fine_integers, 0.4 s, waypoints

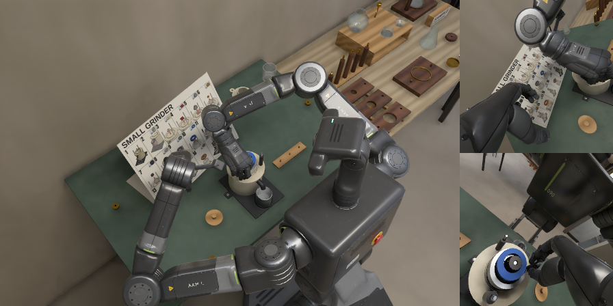R 364 47 956, -1 0 -100, -100 -7 1, 7, tips 15 35 125, 24 55 126, 6 58 125, -10 43 56, -22 42 51. L 409 223 1051, 0 0 -100, -86 50 0, 68, tips 15 -5 124, 24 -88 125, 6 -88 125, -10 -40 66, -21 -39 60. Base. Camera -160 529 2078, 44 -37 -82, -65 -76 -1
36361,4697,95634,22979,-21331,-136,668,1537,3463,12464,2440,5483,12551,560,5780,12507,-974,4268,5578,-2189,4153,5074,40903,22269,105142,15644,-27196,-11,6799,1506,-502,12446,2426,-8786,12513,632,-8818,12507,-982,-4010,6629,-2115,-3877,5974,0,0,0

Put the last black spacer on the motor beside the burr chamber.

36316,4644,99293,22973,-21412,-67,1925,1529,2866,12467,2402,6409,12545,561,6489,12516,-974,4068,5778,-2189,4053,5174,40917,22265,105140,15644,-27199,-8,6808,1491,-515,12447,2423,-8805,12513,628,-8837,12509,-990,-4020,6565,-2090,-3869,5978,8,12,1
